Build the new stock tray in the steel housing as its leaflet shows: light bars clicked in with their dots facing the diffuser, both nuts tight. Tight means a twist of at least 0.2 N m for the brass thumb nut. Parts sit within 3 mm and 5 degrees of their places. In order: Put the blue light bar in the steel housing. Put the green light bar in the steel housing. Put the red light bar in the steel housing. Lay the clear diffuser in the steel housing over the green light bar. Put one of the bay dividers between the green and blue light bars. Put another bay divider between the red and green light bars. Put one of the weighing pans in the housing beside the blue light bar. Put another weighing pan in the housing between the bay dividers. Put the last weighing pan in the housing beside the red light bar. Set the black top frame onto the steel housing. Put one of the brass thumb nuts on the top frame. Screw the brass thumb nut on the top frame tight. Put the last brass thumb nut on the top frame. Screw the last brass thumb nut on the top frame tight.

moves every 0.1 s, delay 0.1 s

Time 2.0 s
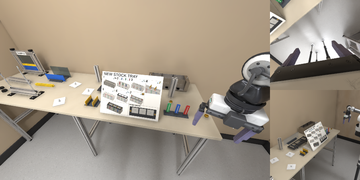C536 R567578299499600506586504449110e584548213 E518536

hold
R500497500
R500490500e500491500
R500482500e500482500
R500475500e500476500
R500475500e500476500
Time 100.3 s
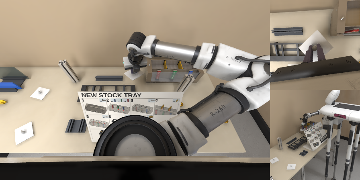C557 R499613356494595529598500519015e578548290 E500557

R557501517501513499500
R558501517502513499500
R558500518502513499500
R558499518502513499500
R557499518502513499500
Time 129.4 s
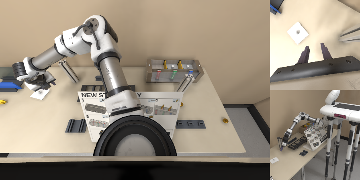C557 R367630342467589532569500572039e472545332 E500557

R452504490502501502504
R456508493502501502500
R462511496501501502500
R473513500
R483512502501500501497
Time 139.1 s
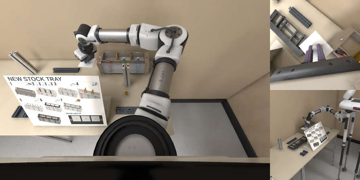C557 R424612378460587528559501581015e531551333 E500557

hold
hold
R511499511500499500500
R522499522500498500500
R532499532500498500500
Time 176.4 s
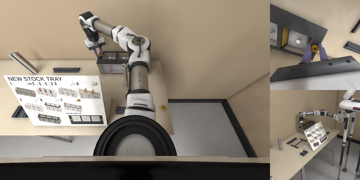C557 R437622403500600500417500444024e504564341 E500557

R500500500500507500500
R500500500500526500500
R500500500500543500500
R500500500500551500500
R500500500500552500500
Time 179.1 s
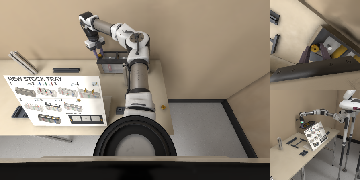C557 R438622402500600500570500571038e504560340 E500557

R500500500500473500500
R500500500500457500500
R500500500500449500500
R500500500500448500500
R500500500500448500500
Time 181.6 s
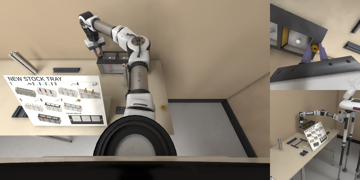C557 R437622403500600500417500444025e504564341 E500557

R500500500500508500500
R500500500500527500500
R500501500500543500500
R500501500500551500500
R500501500500552500500
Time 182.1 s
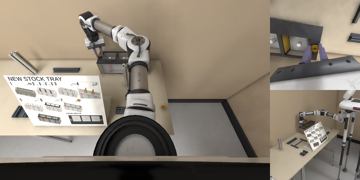C557 R437622403500600499404500473024e504564341 E500557

R500501500500552500500
R500501500500552500500
R500501500500552500500
R500501500500552500500
R500501500500552500500
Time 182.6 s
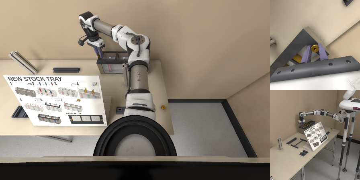C557 R438622403500600499420500560024e504563341 E500557

R500501500500553500500
R500501500500553500500
R500501500500552500500
R499501500500552500500
R499501500500552500500
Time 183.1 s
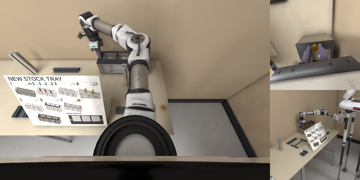C557 R438622403499600500491500600024e504562341 E500557

R499501500500552500500
R500501500500545500500
R500501500500526500500
hold
hold
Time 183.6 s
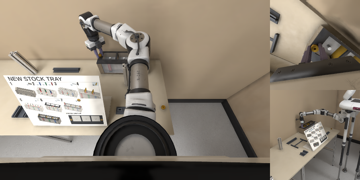C557 R438622402499600500570500572024e504560341 E500557

R499501500500500500514
R499501500500500500509
hold
hold
R500500500500498500500
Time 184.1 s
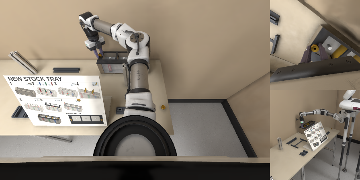C557 R438622402499600500571500571033e504560341 E500557

R501499500500483500500
R501499500500464500500
R500500500500451500500
R500500500500448500500
R500500500500448500500
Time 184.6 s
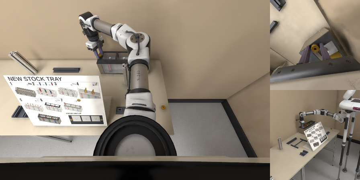C557 R438622402499600500535500594033e504561341 E500557

R500500500500448500500
R500501500500448500500
R500501500500448500500
R500500500500447500500
R500499501500447500500
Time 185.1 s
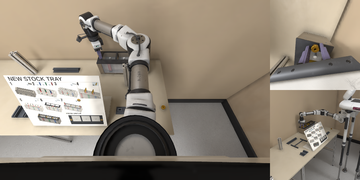C557 R438623403500600500447500585033e504563341 E500557

R500499501500448500500
R500500500500448500500
R500500500500448500500
R500500500500448500500
R500500500500448500500
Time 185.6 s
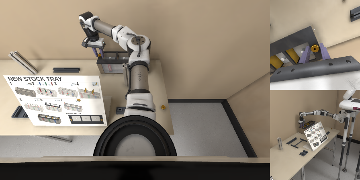C557 R437622403500600499402500518033e504564341 E500557

R500501500500449500500
R501500500500464500500
R500500500500484500500
hold
R500500500500500500467
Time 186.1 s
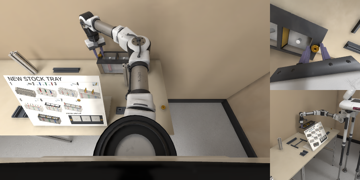C557 R437622403500600500418500443033e504565341 E500557

hold
hold
hold
R500500500500502500500
R500500500500517500500
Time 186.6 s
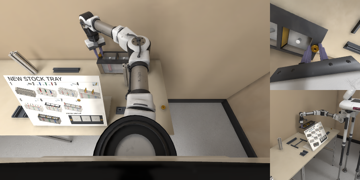C557 R437622403500600499418500443025e504565341 E500557

R500500500500536499500
R500500500500548499500
R500500500500552500500
R500500500500552500500
R500500500500552500500
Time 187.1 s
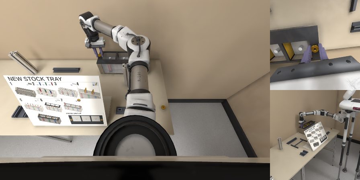C557 R437622403500600499400500500024e504564341 E500557

R500500500500552500500
R500500500500553500500
R500500500500553500500
R500500500500552500500
R500500500500552500500
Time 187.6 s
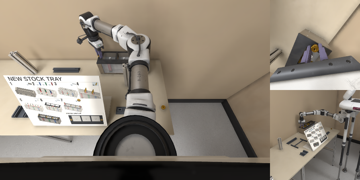C557 R438622403499600500440500580024e504563341 E500557

R500500500500552500500
R500501500500552500500
R500501500500552500500
R500501500500553500500
R500501500500551500500
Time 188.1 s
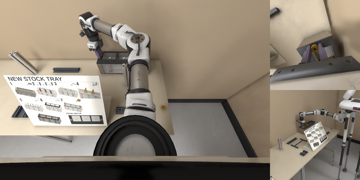C557 R438622402499600500527500596024e504561341 E500557

R500501500500536500500
hold
hold
R500501500499500500500
hold
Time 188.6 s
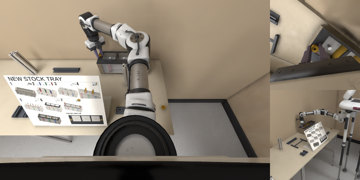C557 R438622402499600501570500571024e504561341 E500557

hold
R500501500500500500514
R500501500500500500508
hold
hold
R500500500500498500500
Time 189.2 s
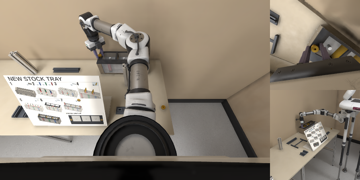C557 R438623402500600500570500571032e504561340 E500557

R500499500500483500500
R500499500500464500500
R500500500500452500500
R500501500500448500500
R500500500500447500500
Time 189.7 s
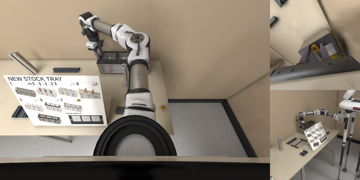C557 R438623402500600500527500596032e504561341 E500557

R500500500500448500500
R500500500500448500500
R500500500500448500500
R500500500500448500500
R500500500500448500500
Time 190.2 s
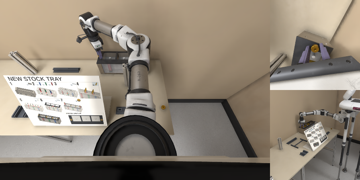C557 R438623403500600500439500580032e504563341 E500557

R500500500500448500500
R500500500500448500500
R500500500500448500500
R500500500500447500500
R500500500500447500500
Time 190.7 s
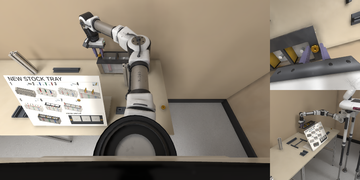C557 R437623403500600500400500509032e504564341 E500557

R500500500500449499500
R500500500500465499500
R500500500500484500500
hold
R500500500500500500467
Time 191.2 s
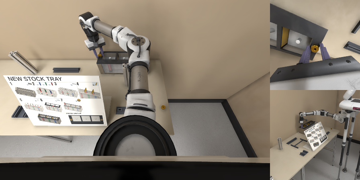C557 R437623403500600500418500443032e504565341 E500557

hold
hold
hold
hold
hold
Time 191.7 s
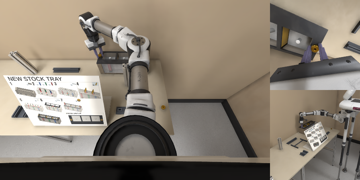C557 R437623403501600500417501444024e504565341 E500557

R500500500500501500500
R500500500500517500500
R500500500500536500500
R500500500500549500500
R500500500500552500500
R500500500500552500500
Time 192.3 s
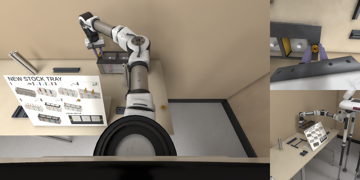C557 R437623403501600500404501473024e504564341 E500557

R500500500500552500500
R500500500500552500500
R500500500500552500500
R500500500500552500500
R500500500500553500500
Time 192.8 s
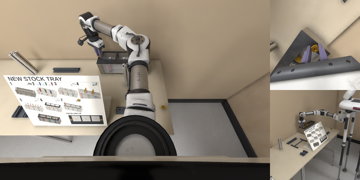C557 R438623403500600499426501567024e504563341 E500557

R500500500500553500500
R500500500500552500500
R500500500500552500500
R500500500500552500500
R500500500500552500500
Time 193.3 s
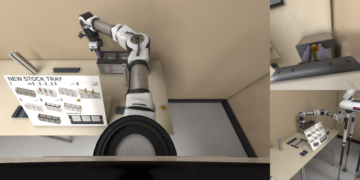C557 R438623403499600499509501600024e504562341 E500557

R500500500500551500500
R500500500500536500500
R500500500500516500500
hold
hold
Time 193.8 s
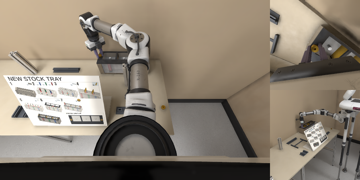C557 R438623402499600500570501572024e504561341 E500557

R500500500500500500515
R500500500500500500509
hold
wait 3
R500500500500499500500
R500500500500484500500
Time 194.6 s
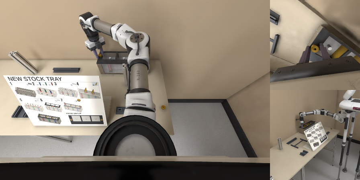C557 R438623402499600500570501571033e504561340 E500557

R500500500500464500500
R500500500500451500500
R500501500500448500500
R500501500500448500500
R500500500500448500500
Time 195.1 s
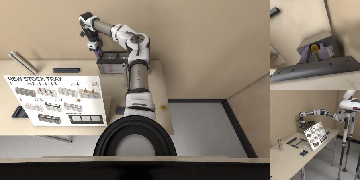C557 R438623403499600500509500600033e504562341 E500557

R500500500500448500500
R500500500500448500500
R500500500500448500500
R500500500500448500500
R500500500500448500500
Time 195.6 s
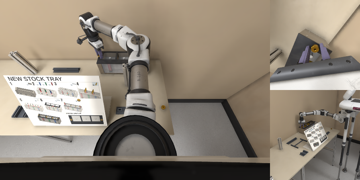C557 R438623403500600499426500567033e504563341 E500557

R500500500500448500500
R500500500500447500500
R500500500500447500500
R500500500500448500500
R500500500500450500500
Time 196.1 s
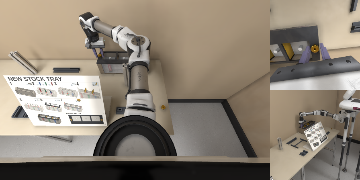C557 R437623403500600500402500481033e504564341 E500557

R500500500500465500500
R500500500500484500500
hold
R500500500500500500467
hold
